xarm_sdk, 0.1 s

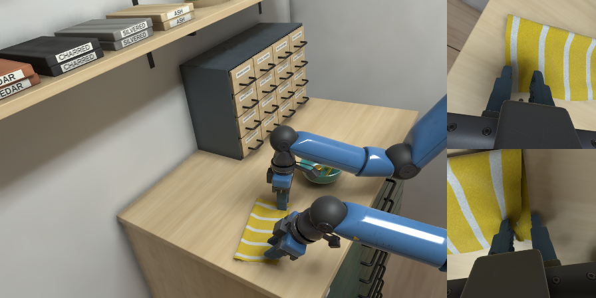R 593 -365 915, 7 -3 -100, -44 -90 -1, 26. L 676 -177 942, 47 -44 -77, -49 -85 19, 26. Camera 790 439 1633, -5 -85 -52, -98 15 -15
right.set_servo_cartesian([592.7, -365.4, 915.4, -179.6, -4.2, -26.2])
right.set_gripper_position(235)
left.set_servo_cartesian([675.7, -177.5, 941.8, 166.0, -37.8, -21.3])
left.set_gripper_position(238)

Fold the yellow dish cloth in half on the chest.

right.set_servo_cartesian([594.7, -363.2, 937.0, -179.7, -4.7, -26.2])
right.set_gripper_position(234)
left.set_servo_cartesian([676.9, -154.8, 984.4, 166.1, -37.9, -21.3])
left.set_gripper_position(310)
